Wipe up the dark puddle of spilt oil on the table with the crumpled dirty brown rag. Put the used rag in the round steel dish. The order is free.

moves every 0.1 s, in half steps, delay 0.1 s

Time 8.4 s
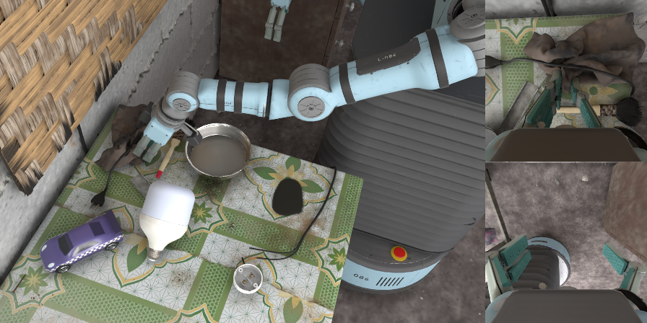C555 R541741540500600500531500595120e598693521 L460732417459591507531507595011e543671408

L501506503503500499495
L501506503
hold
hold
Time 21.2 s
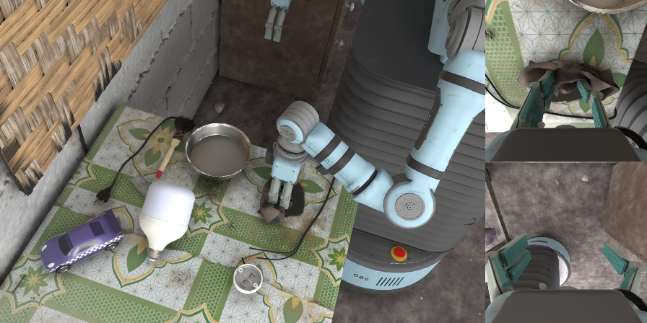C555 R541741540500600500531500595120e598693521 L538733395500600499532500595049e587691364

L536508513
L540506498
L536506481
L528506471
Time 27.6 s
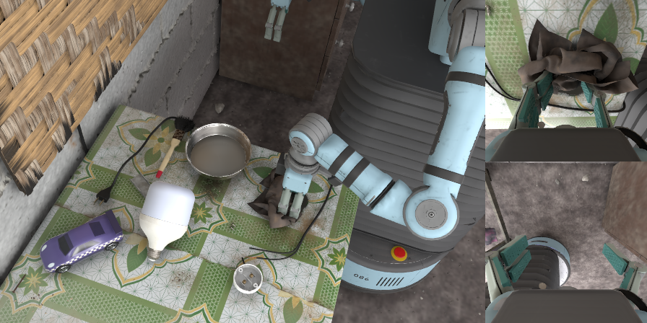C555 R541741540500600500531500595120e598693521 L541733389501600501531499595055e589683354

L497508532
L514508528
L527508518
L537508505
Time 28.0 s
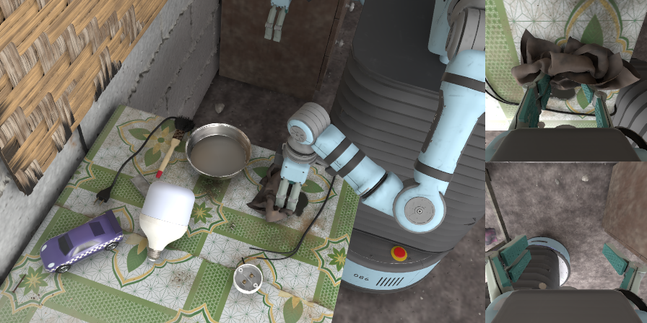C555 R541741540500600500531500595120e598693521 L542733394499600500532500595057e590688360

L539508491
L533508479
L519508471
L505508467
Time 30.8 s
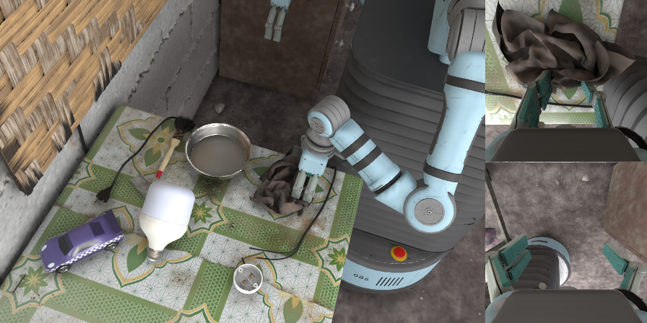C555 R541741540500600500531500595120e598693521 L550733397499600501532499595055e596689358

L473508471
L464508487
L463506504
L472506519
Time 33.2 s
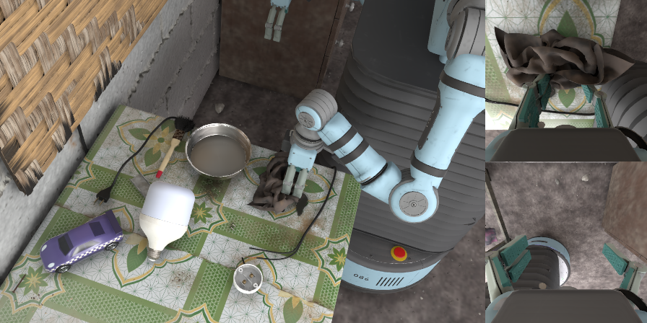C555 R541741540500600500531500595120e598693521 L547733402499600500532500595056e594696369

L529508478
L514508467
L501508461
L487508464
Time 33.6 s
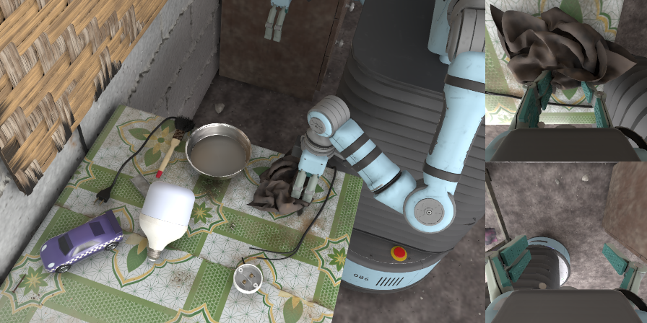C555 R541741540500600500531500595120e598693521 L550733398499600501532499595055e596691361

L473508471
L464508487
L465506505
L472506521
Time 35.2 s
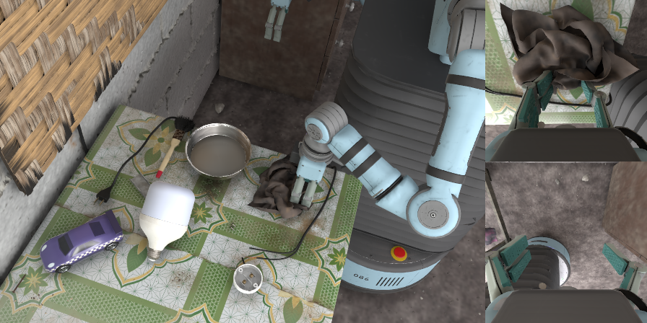C555 R541741540500600500531500595120e598693521 L548734394500600502532498595055e594685355

L465506505
L473506521
L484508532
L494508530
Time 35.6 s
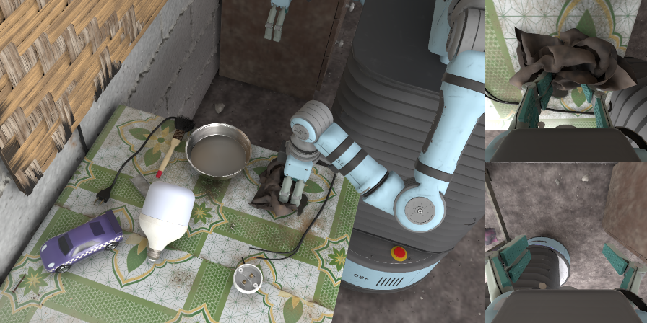C555 R541741540500600500531500595120e598693521 L543733397501600501531499595056e590692364

hold
hold
hold
L498508504
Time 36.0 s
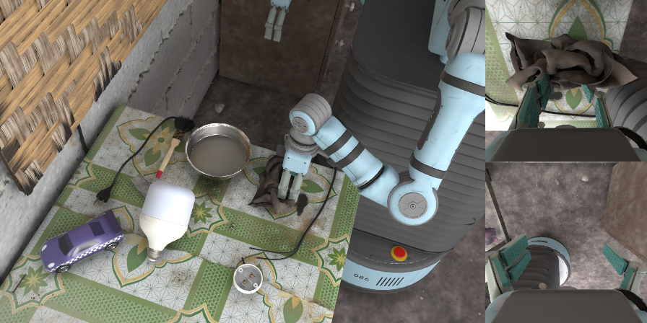C555 R541741540500600500531500595120e598693521 L543733399500600500531500595057e590694367

L503508503
L515508504
L532508507
L542508509
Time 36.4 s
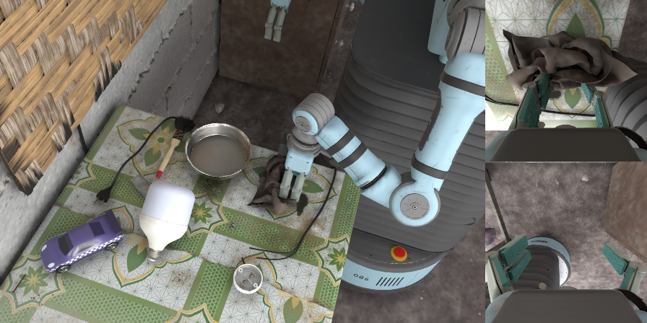C555 R541741540500600500531500595120e598693521 L545733400499600500532500595056e593694366

L544508510
L539508510
L534508508
L519508497
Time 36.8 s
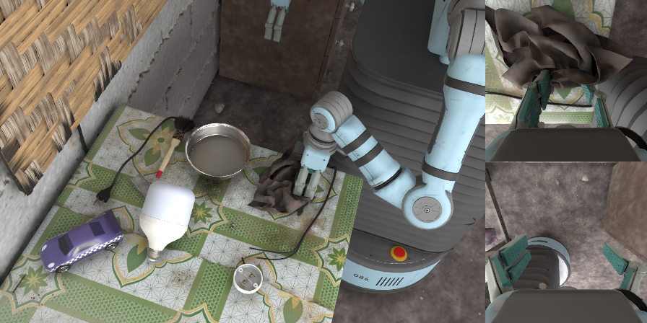C555 R541741540500600500531500595120e598693521 L553733401498600500532500595056e599694365

L506508485
L497508471
L489508459
L485508454
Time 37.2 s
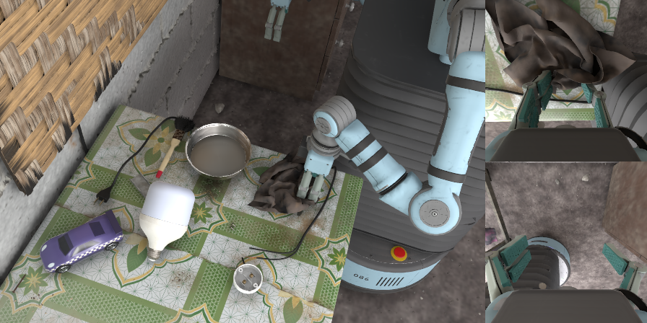C555 R541741540500600500531500595120e598693521 L553733397500600501532499595055e597687357

L481508457
L482508466
L485508478
L490506493
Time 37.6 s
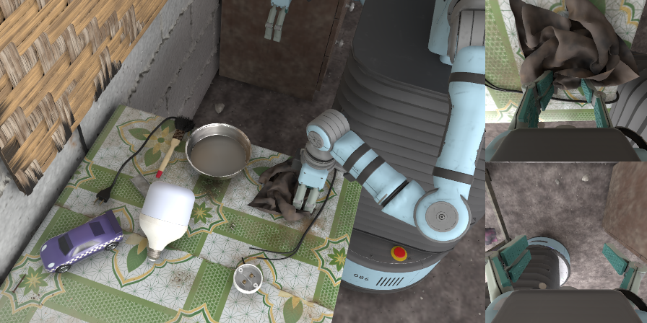C555 R541741540500600500531500595120e598693521 L550734390501600502532498595055e594678349

L496506509
L504506526
L511506540
L517508546
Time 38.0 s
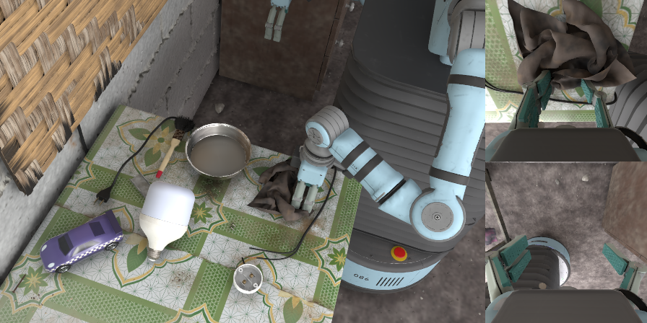C555 R541741539500600500531500595120e598693521 L550733395500600500531500595057e595686356

L519508543
L519506532
L516506520
L509508504
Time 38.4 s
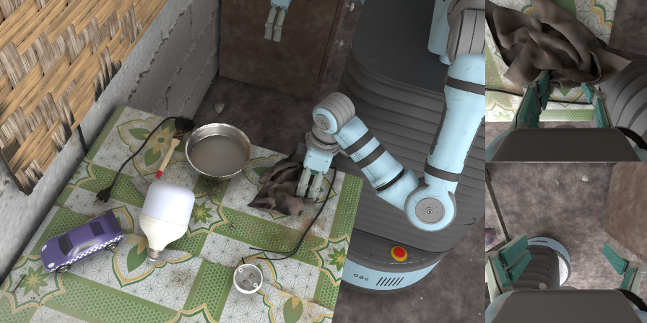C555 R541741540500600500531500595120e598693521 L554733401499600500532500595056e599694365

L501508487
L495508472
L489508460
L483508454
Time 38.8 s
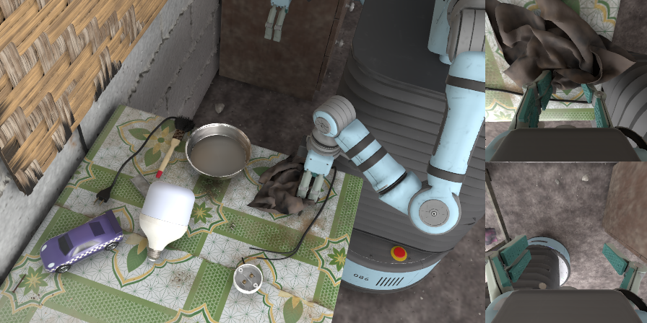C555 R541741540500600500531500595120e598693521 L553733398500600501532499595055e598690360

L481508457
L482508466
L485508478
L492506494
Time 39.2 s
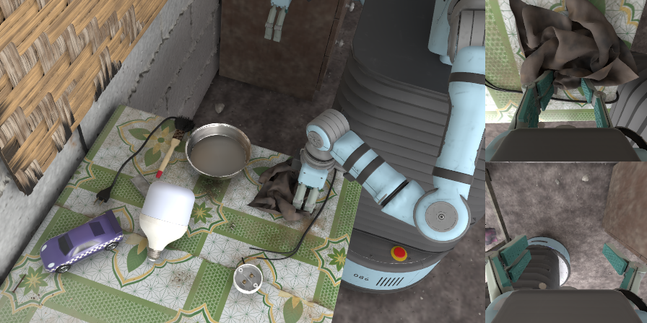C555 R541741540500600500531500595120e598693521 L550734391500600502532498595055e595679350

L498506510
L504506526
L510506537
L515508546
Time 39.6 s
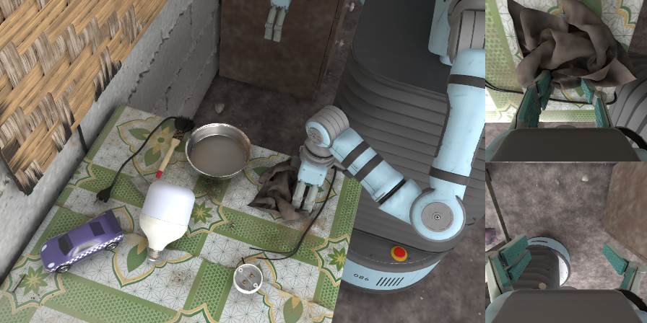C555 R541741539500600500531500595120e598693521 L551733395500600500531500595057e595686356

L519508543
L519506532
L516506520
L509508504
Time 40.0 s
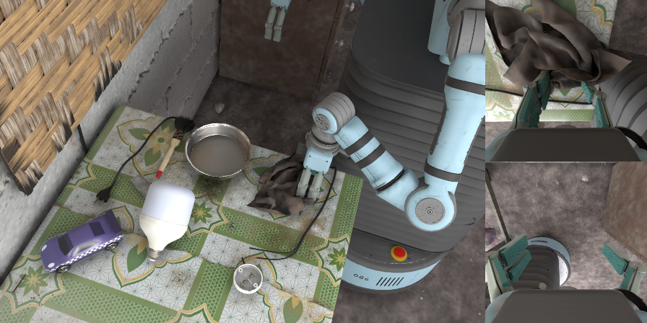C555 R541741540500600500531500595120e598693521 L554733401499600500532500595056e598693364

L501508487
L495508472
L489508460
L485508454
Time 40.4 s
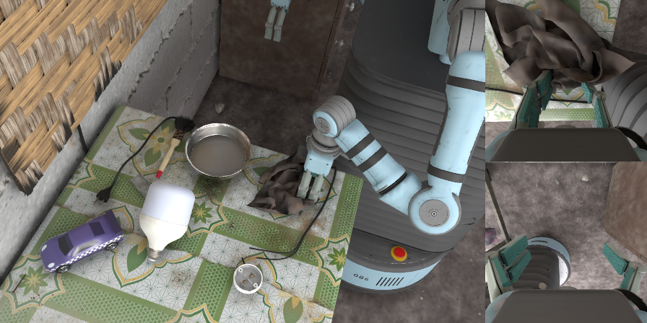C555 R541741540500600500531500595120e598693521 L553733397500600501532499595055e597687357

L482508455
L482508466
L483506478
L491506496
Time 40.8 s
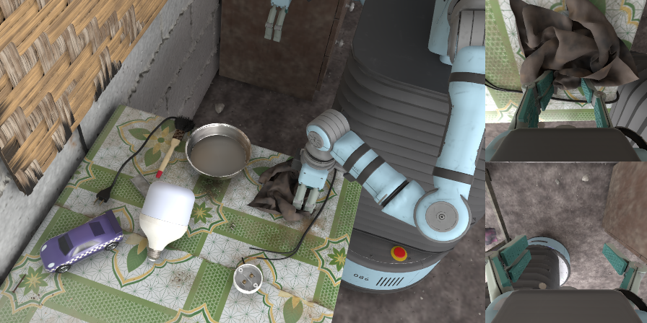C555 R541741540500600500531500595120e598693521 L550734390501600502532498595055e594678349

L497506512
L504506526
L506508537
L493508541
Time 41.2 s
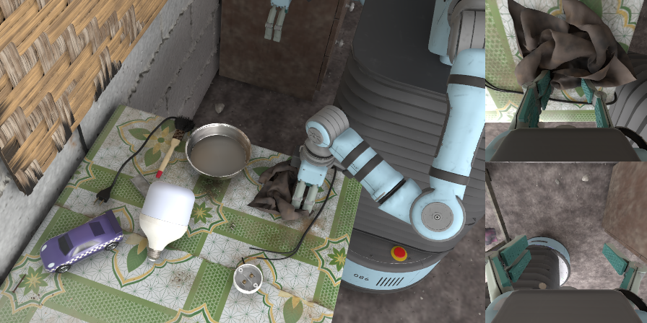C555 R541741539500600500531500595120e598693521 L550733394500600500531500595057e595686356

L476506535
L463506521
L457508508
L461508499
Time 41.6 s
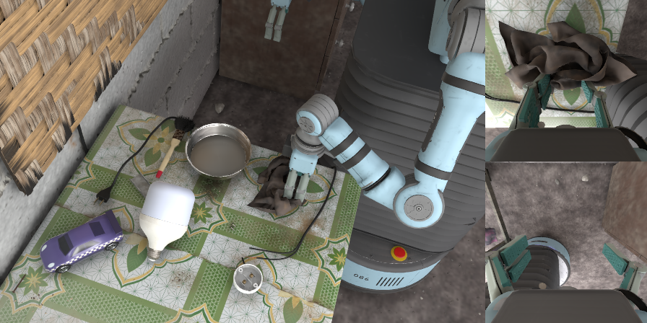C555 R541741540500600500531500595120e598693521 L544733399500600500531500595056e591694366

L468508493
L480508491
L491506496
hold
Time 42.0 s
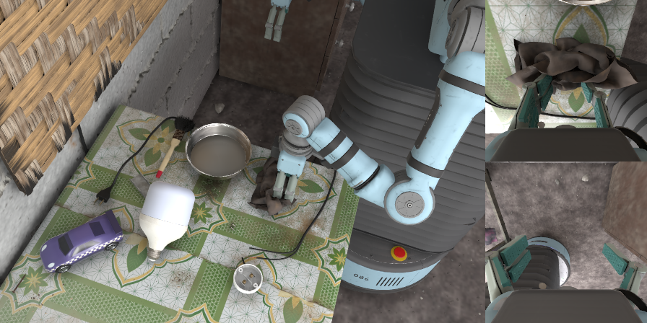C555 R541741540500600500531500595120e598693521 L540733398501600501531499595055e588693367

hold
hold
L493506495
L483508480503500508500
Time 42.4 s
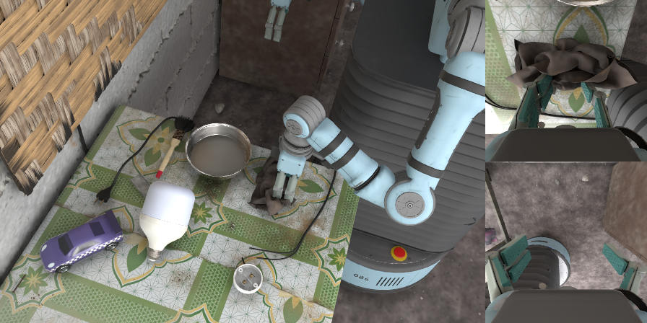C555 R541741540500600500531500595120e598693521 L540733398500600501531499595055e588693366

L475506467503500512500
L477506468
L483506480
L488508497
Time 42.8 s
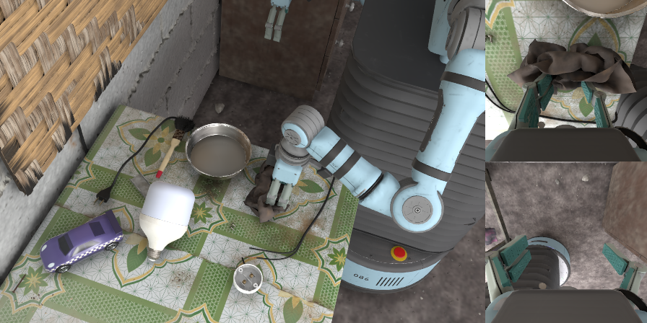C555 R541741540500600500531500595120e598693521 L536733393496600503532498595055e588687359

L494506513
L501506529
L507508540
L511508546502500501500
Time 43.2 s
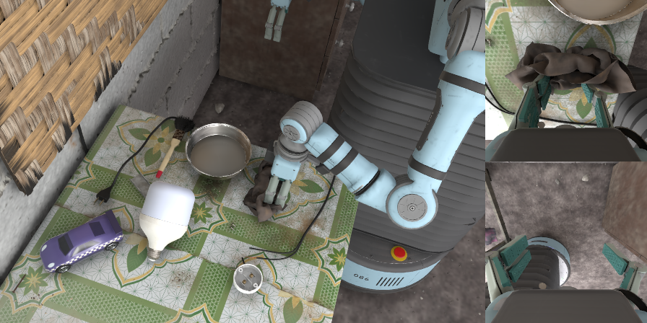C555 R541741539500600500531500595120e598693521 L536733397495600502531500595057e588692366

L516508544
L516508533
L515508522
L510508502
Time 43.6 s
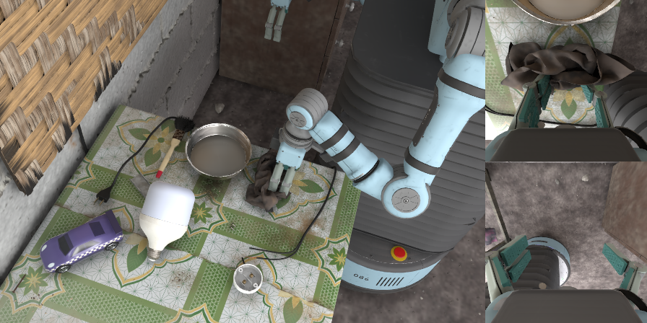C555 R541741540500600500531500595120e598693521 L538733404494600502531500595056e589697372

L506508487
L499508471
L494508458
L487508453
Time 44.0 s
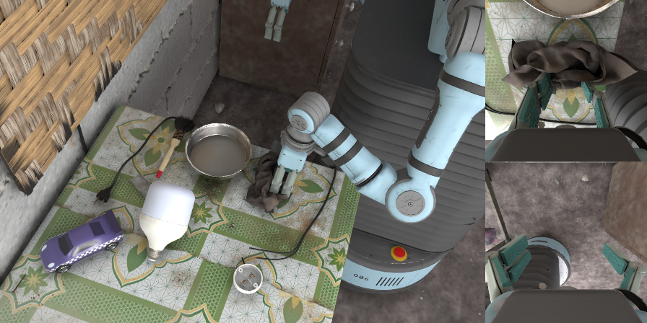C555 R541741540500600500531500595120e598693521 L538733399494600503532499595055e590693365

L484508456
L484508467
L485508478
L489508495
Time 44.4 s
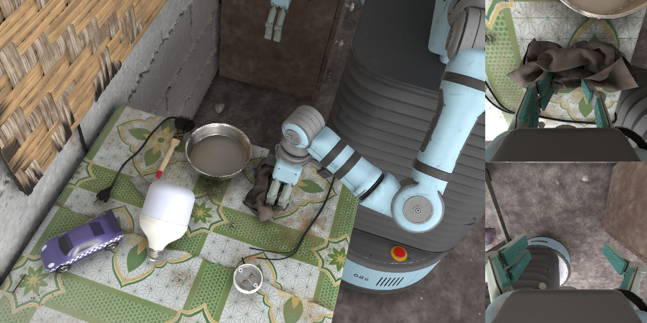C555 R541741540500600500531500595120e598693521 L536734393495600504532498595055e588687359

L495506511
L502506527
L507508540
L513508547
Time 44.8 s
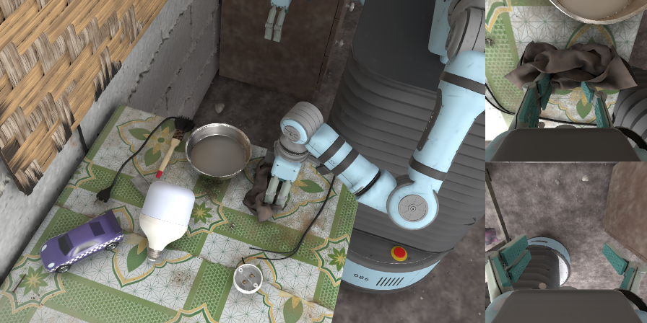C555 R541741539500600500531500595120e598693521 L536733397494600502531500595057e588692365

L515508546
L516508533
L514508519
L510508502
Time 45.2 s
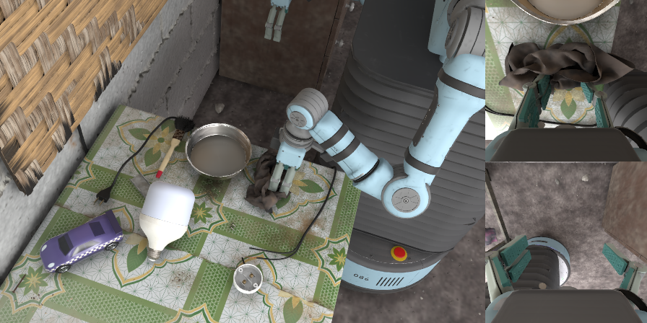C555 R541741540500600500531500595120e598693521 L538733404494600502531500595056e590697373

L506508487
L499508471
L493508460
L487508453
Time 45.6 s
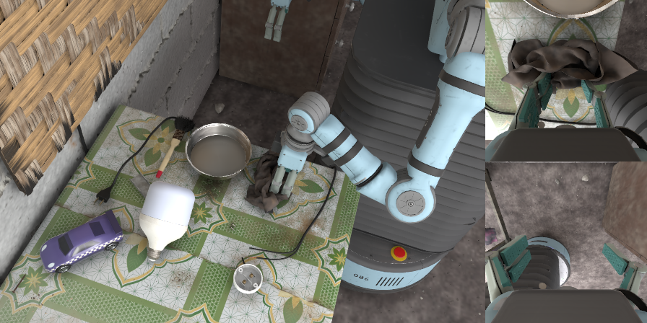C555 R541741540500600500531500595120e598693521 L538733399494600503532499595055e589693365

L484508456
L484508467
L485508478
L489508495
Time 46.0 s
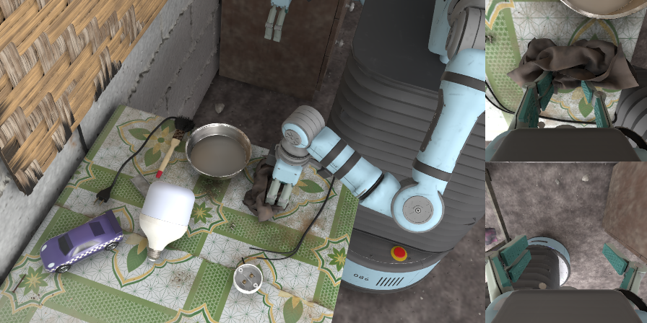C555 R541741540500600500531500595120e598693521 L536734393495600504532498595055e588687359

L495506511
L502506527
L507508540
L513508547
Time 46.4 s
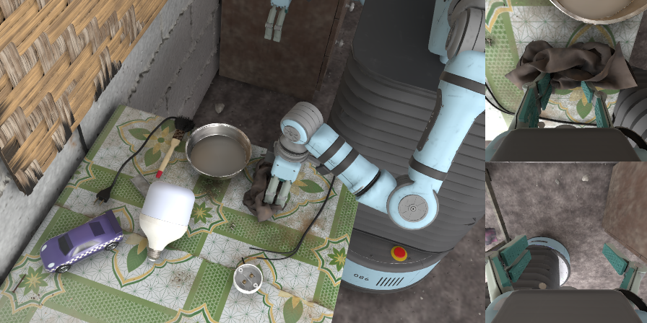C555 R541741539500600500531500595120e598693521 L536733396495600502531500595057e588690362

L516508544
L516508533
L511508520
L496508505
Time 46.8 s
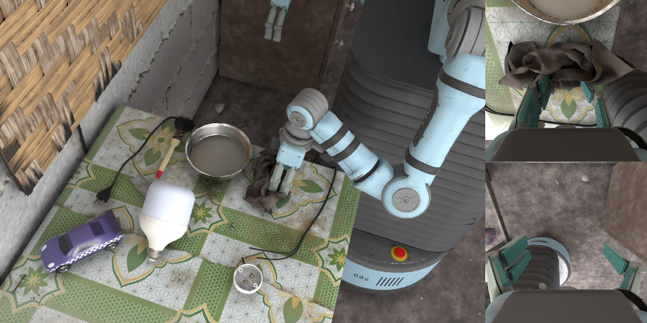C555 R541741540500600500531500595120e598693521 L538733403494600502531500595056e589697372

L481508490
L469508476
L468506469
L481506479
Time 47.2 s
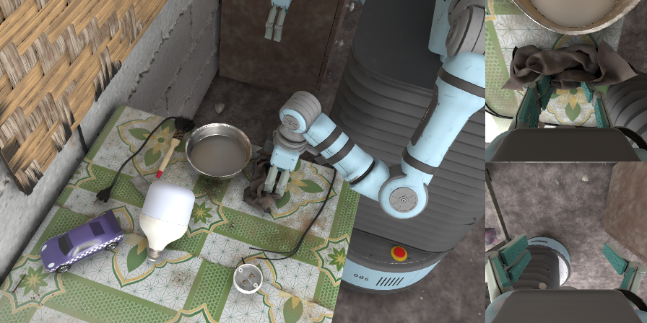C555 R542741540500600500531500595120e598693521 L534733401495600503532499595055e587695371

hold
hold
hold
hold
